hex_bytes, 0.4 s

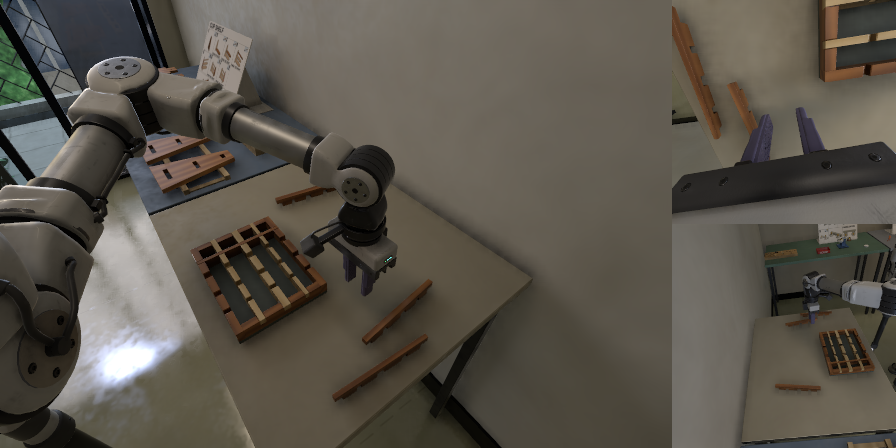R 34 464 363, -1 100 1, -66 -1 75, 31. Base. Camera 542, -1 67 74, 100 1 0

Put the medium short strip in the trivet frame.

6E655C8688007FA7CBB78800800800
